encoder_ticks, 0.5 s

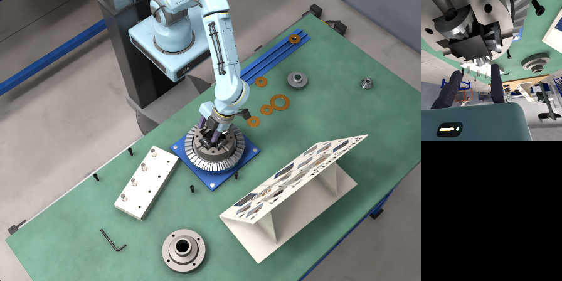R joints 5 35 -19 90 -30 57 67, 582 -244 139, 0 -41 -91, 100 -6 2, 56. Torso joints 486. Base. Camera 1175 -712 1453, -39 30 -87, 66 75 -4
2104,2447,1826,3072,1701,2701,2811,56,486,0,0,2048

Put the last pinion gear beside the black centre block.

2231,2437,1941,3006,1819,2842,2673,53,486,0,0,2048
